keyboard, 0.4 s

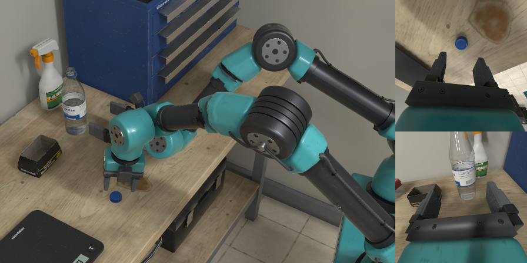R -198 1080 1292, -89 -1 45, 45 -1 89, 94. L -133 1098 1066, -16 98 6, 98 15 14, 56. Camera 1172, 4 65 76, 100 -6 0

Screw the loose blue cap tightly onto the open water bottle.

R> a23 f1 w18 L> a10 f30 w10 k2 l6 x4
